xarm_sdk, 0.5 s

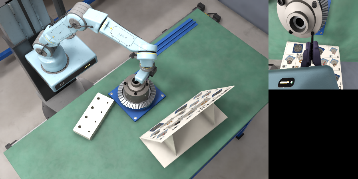R 597 239 193, 0 0 -100, -28 96 0, 5. Base. Camera 1176 -290 1453, -39 30 -87, 66 75 -4
arm.set_servo_cartesian([596.5, 239.2, 193.0, 179.9, -0.1, -163.7])
arm.set_gripper_position(63)
base.move(0.0, 0.0, 0.0)

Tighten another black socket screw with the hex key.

arm.set_servo_cartesian([598.1, 238.8, 191.3, 179.9, -0.1, -163.7])
arm.set_gripper_position(0)
